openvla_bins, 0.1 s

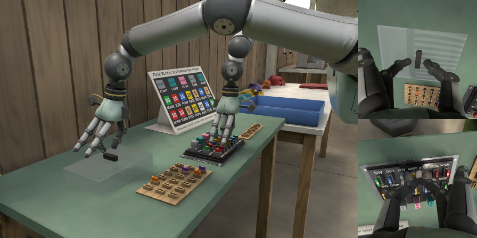R 171 64 974, -5 99 16, -52 11 -85, 0, tips 0 -4 143, 23 87 142, 0 7 146, -23 78 145. L -206 79 807, -18 95 27, 52 -14 84, 26, tips 0 23 144, 23 -99 133, 0 -21 146, -23 -101 131. Base. Camera 373, -1 -97 -26

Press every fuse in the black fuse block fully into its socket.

125 130 123 128 128 128 0 128 128 128 128 128 128 128 128 128 128 128 128 128 128 128 128 128 128 53 128 128 128 128 128 128 128 128 128 128 128 128 128 128 128
